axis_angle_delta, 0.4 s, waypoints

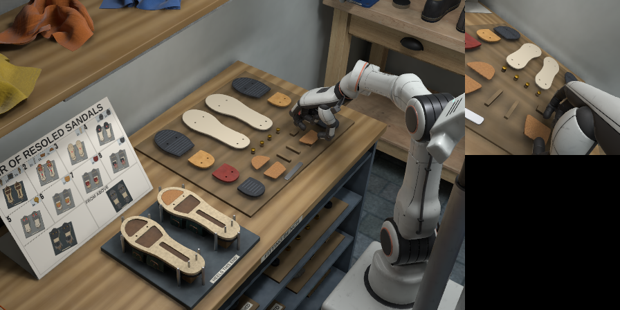R 509 -268 855, -1 0 -100, 100 -4 -1, 25, tips 24 34 155, 24 99 157, 9 62 106, -14 57 94, -30 56 85. Base. Camera -232 1146 2130, 45 -61 -66, -79 -61 2

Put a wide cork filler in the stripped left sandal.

position: 0.1 0.2 0.0; rotation: 0.11 -0.04 0.99 0.1; gripper: 2.5; thumb: 0.0 0.1 0.0; index: 0.0 -0.1 0.0; middle: 0.0 0.0 0.0; ring: 0.0 0.0 0.0; little: 0.0 0.0 0.0
base: 0.0 0.0 0.0
